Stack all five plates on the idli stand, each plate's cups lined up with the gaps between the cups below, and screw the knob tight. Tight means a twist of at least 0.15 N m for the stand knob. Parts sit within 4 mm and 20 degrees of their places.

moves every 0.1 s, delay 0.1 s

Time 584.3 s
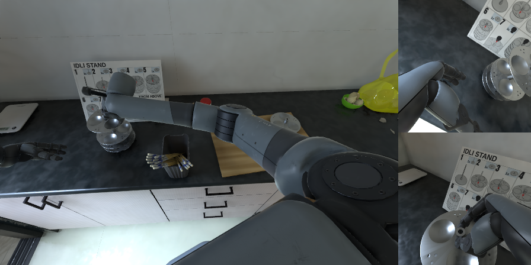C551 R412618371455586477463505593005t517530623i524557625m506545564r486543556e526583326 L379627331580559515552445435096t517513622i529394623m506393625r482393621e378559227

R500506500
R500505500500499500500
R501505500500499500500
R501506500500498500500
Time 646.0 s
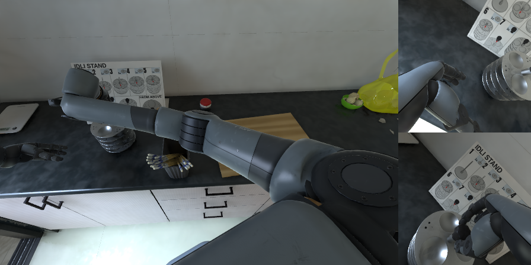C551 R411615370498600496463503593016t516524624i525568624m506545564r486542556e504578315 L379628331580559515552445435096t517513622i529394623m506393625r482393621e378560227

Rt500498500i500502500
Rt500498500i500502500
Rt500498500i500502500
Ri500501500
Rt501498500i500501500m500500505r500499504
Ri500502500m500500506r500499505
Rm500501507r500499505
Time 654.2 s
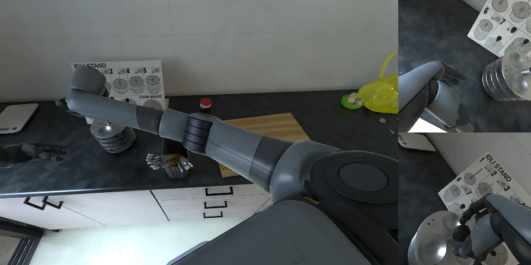C551 R411615370499600496447503585022t517520624i526573625m506544574r487541565e506581316 L379628331580559515552445435096t517513622i529394623m506393625r482393621e378560227

hold
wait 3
R501499501502496499500t500497500i500503500
R502499502503492498500
R502499502502488499500i500503500
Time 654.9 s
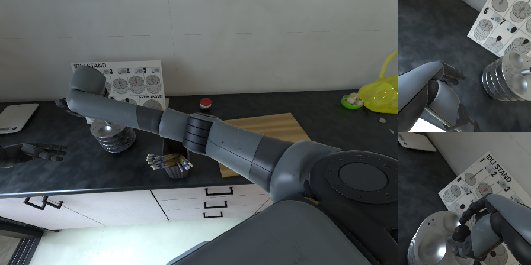C551 R411615370499600497445502584023t517519624i526573625m506544575r487540567e506581316 L379628331580559515552445435096t517513622i529394623m506393625r482393621e378560227

R501499501501484500500
R499500501500482500500
R499500501500481500500
R499499501500482500500
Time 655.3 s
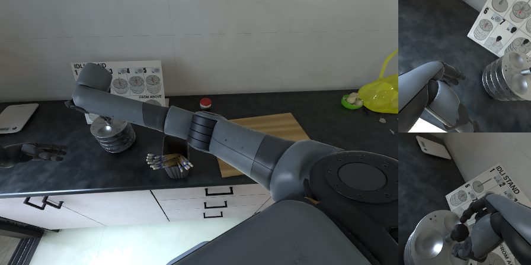C551 R411615371501600499428501570027t517517624i526576625m506544575r487540567e509581318 L379628331580559515552445435096t517513622i529394623m506393625r482393621e378560227

R500499500500482501500
R500499501500482501500
R500500501499482500500
R500499500499482500500
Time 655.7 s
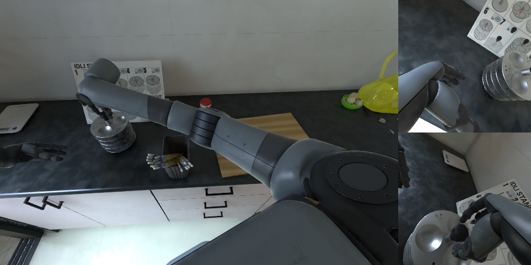C551 R411615372501600500412501548027t517517624i526576625m506544575r487540567e510579320 L379628331580559515552445435096t517513622i529394623m506393625r482393621e378560227

R500499499500482500500
R500499500500482500500
R499499500500483500500
R499499500500486500500
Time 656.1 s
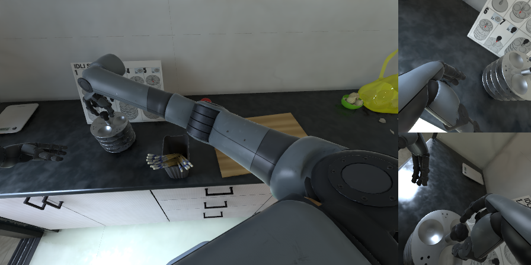C551 R411614373501600499402501522027t517517624i526576625m506544575r487540567e508575321 L379628331580559515552445435096t517513622i529394623m506393625r482393621e378560227

R500500500500489500500
hold
hold
hold
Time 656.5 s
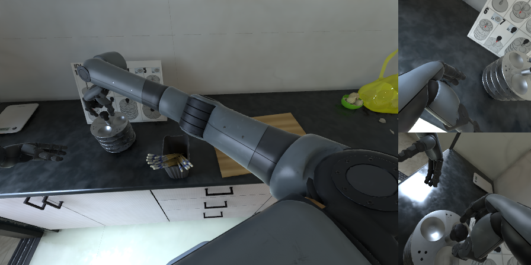C551 R410614373501600500400501506027t517517624i526576625m506544575r487540567e505571320 L379628331580559515552445435096t517513622i529394623m506393625r482393621e378560227

Rt500505500i500497500
Rt500507500i499495500
hold
Rt500506500i499495500
Rt500505500i499495500
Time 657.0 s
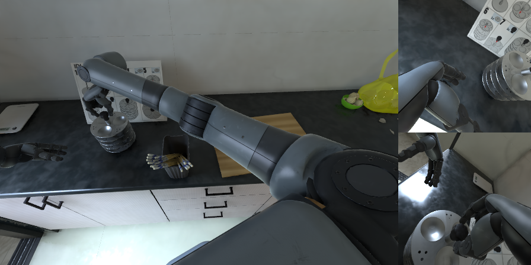C551 R410614373501600500400501506019t517523624i526572625m506544575r487540567e505571320 L379628331580559515552445435096t517513622i529394623m506393625r482393621e378560227

Rt500500499i499495500
Ri499495500
Rt501505499i500496499
Rt501510499i500493498m500500497r500500498
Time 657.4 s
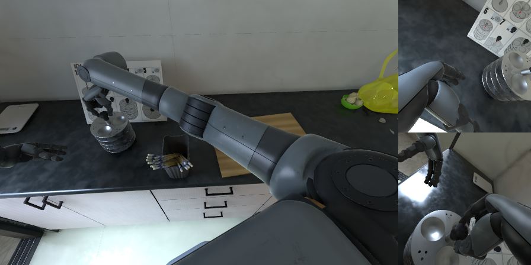C551 R410614373501600500400501506016t516523623i525568625m506544575r487540567e505571320 L379628331580559515552445435096t517513622i529394623m506393625r482393621e378560227

Rt501509499i500496498r500500497
Rt501506499i500497499m500500497
R500500500500503500500i500496499m500500497r500500497
R500499500500508500500m500500497r500500497
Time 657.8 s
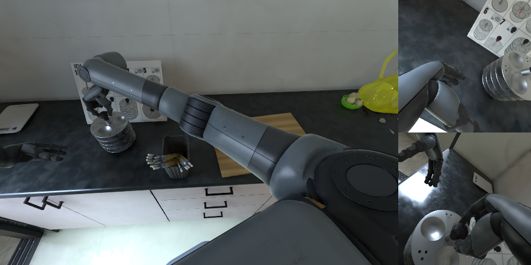C551 R410614373501600500400501506014t516526624i525568625m506544572r487540564e505571320 L379628331580559515552445435096t517513622i529394623m506393625r482393621e378560227

R501499500500513500500i500495499m500500497
R501499499500517500500t501506499m500500497r500501498
R501499499500518500500r500501498
R500499500500518500500e507508501
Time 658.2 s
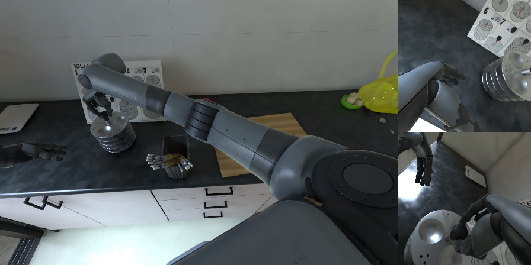C551 R411614372501600499403501524014t516525624i525568625m506544568r487541561e509575320 L379628330580559515552445435096t517513622i529394623m506393625r482393621e378560227

R500500500500519500500
R501500499500519500500
R501499499500518500500i500495499
R500499500500518500500t502507499i499494499
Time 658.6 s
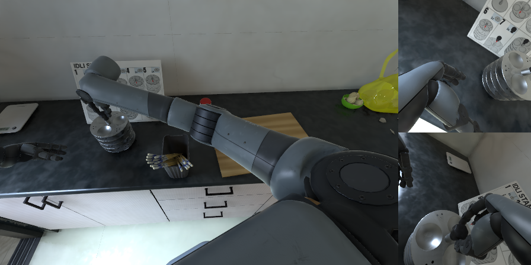C551 R411614372501600499413501550014t516525624i525568625m506544567r487541560e511579320 L379628331580559515552445435096t517513622i529394623m506393625r482393621e378559227

R500500500501519500500t502505499i500496499
R500500499501519500500t502506499
R500500499500519500500t503508499i500495499
R500500499500519500500t503509498i500494498m500500499r500501499
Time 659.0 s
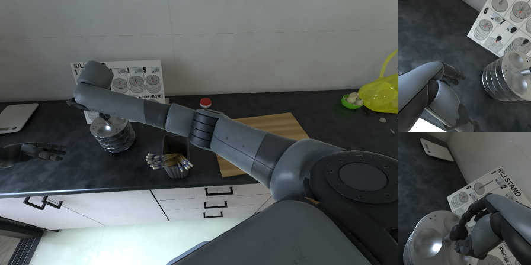C551 R412614371500600499430501572015t516525624i525567625m506544567r487541560e509580319 L379628331580559515552445435096t517513622i529394623m506393625r482393621e378559227

R500500499500518500500t503510498i500493498m500500498r500501498
R500500499500518500500t502511498i499492498m500500498r500501498
R500500499500518499500t503512498i499491498m500501498
R499500499500519499500r500500499
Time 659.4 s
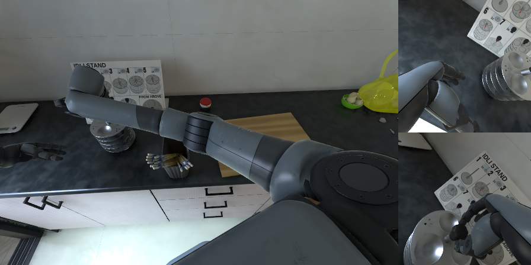C551 R412614370500600499453501588014t516525624i525567624m506544565r487542558e505580316 L379628331580559515552445435096t517513622i529394623m506393625r482393621e378559227

R499500499500519500500t503511497e487488494
R500500499500518500500m500500499
R500500500500514500500e489487496
R499500500500510500500
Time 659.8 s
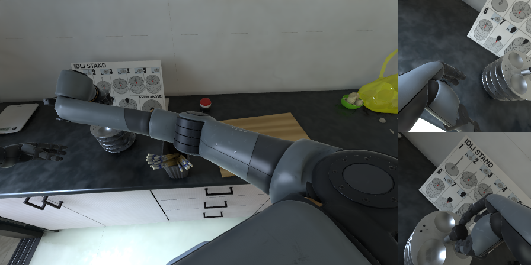C551 R412614370499600499479501598014t515525623i525566625m506545564r486542557e500577313 L379628331580559515552445435096t517513622i529394623m506393625r482393621e378559227

R499500500500506499500
hold
R499500500500500500500t505512498
hold
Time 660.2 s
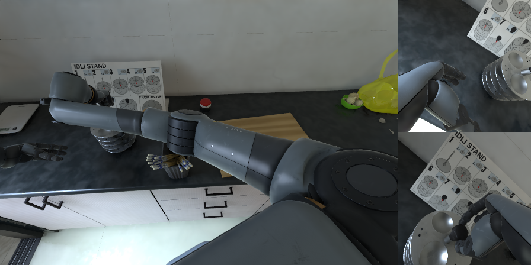C551 R412615369500600499489501599014t515525623i525566625m506545563r486542557e497574311 L379628331580559515552445435096t517513622i529394623m506393625r482393621e378560227

hold
R500500500500500500500
hold
hold
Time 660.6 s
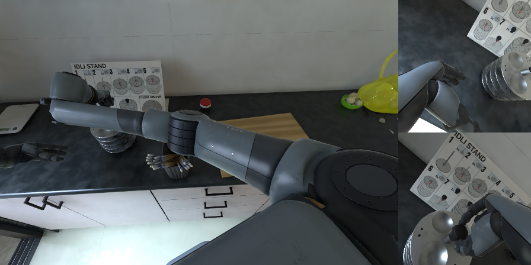C551 R412615369499600499489501599014t516525624i525566625m506545563r486542557e497574311 L379628331580559515552445435096t517513622i529394623m506393625r482393621e378560227

hold
Rt503510498i499493498
Rt502504499i500497499
Rt500499500i500501500
Rt500499500i500501500
Rt500498500i500502500
Rt500498500i500502500
Rt501496500i501504500m500500501
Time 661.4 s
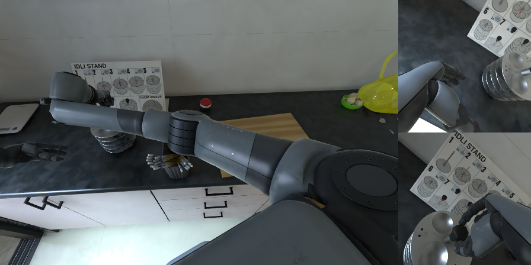C551 R412615369500600499489501599018t515522624i525568625m506545563r486542557e498574311 L379628331580559515552445435096t517513622i529394623m506393625r482393621e378560227

Rt501493500i501507500m500499505r500499505
Ri501507500m500498507r500498506
Rm500499508r500498507
Rm500500506r500499505
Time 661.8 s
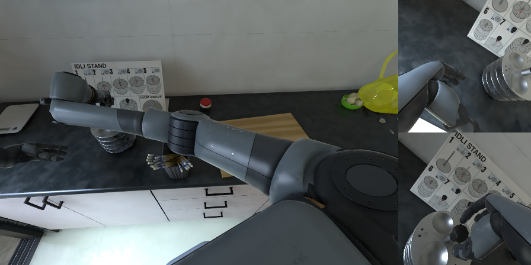C551 R412615369500600499489501599027t516516624i526576625m506543569r487541562e498574311 L379628331580559515552445435096t517513622i529394623m506393625r482393621e378560227

Rt501500500m500501504
Rr500500502
Rm500500501
R500500499500499500500m500500501
R500500499500493500500e509500509
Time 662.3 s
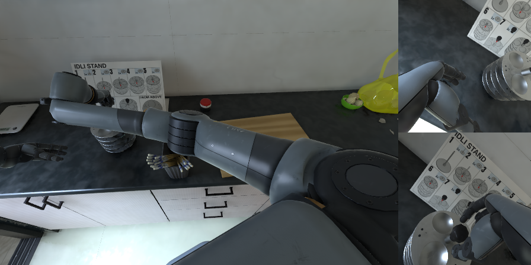C551 R412615369500600499489501599028t517516624i526577625m506544574r487540566e498574311 L379628331580559515552445435096t517513622i529394623m506393625r482393621e378560227

R501500500500486500500
R501500502499476500500
R500500502499468500500
R500500502500464500500e525505518
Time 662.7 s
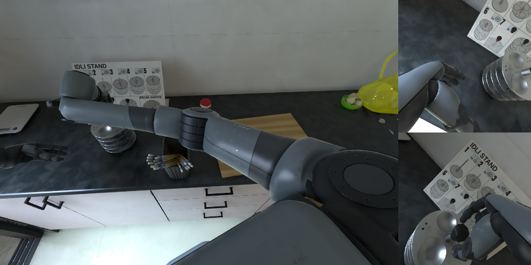C551 R412615370500600499463501593028t517516624i526577625m506544575r487540566e503576316 L379629331580559515552445435096t517513622i529394623m506393625r482393621e378560227

R499500501500463500500
R499499501500462500500
R499499501499462501500
R499499501499462501500
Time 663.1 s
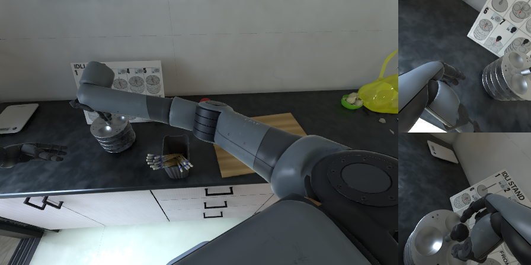C551 R411615371502600500419501559028t517516624i526577625m506544575r487540566e512577322 L379628331580559515552445435096t517513622i529394623m506393625r482393621e378560227

R499499500499463500500
R499498500500469500500
R498498500500477501500
R499499499500487500500
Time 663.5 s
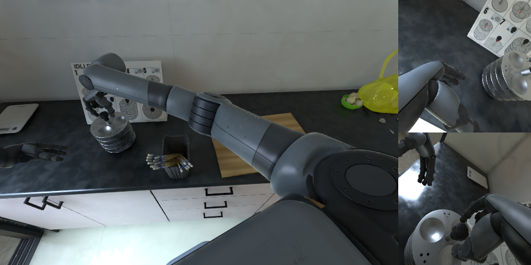C551 R411615372502600500401502513028t517516624i526577625m506544575r487540566e510571323 L379628330580559515552445435096t517513622i529394623m506393625r482393621e378560227

hold
R501500500500499500500
hold
hold
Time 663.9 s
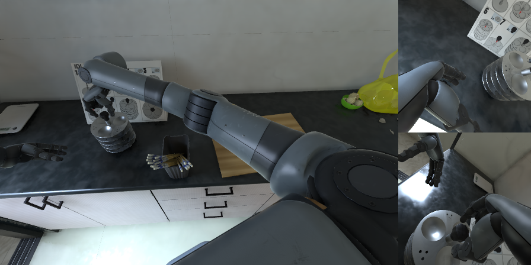C551 R410615373501600500400501505028t517516624i526577625m506544575r487540566e507569322 L379628331580559515552445435096t517513622i529394623m506393625r482393621e378560227

Rt500502500i500499500
Rt500505500i500495500
hold
Rt500505500i500496500
Rt500504500i500496500
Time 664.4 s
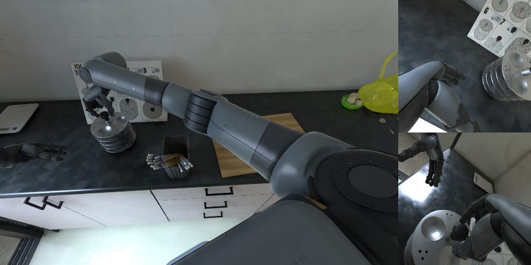C551 R410615373501600500400501506023t517519624i526573625m506544575r487540566e507569322 L379628331580559515552445435096t517513622i529394623m506393625r482393621e378560227

Rt500504500i500496500
Rt500504500i500496500
Rt500504500i500498500
Rt500505500i500501500
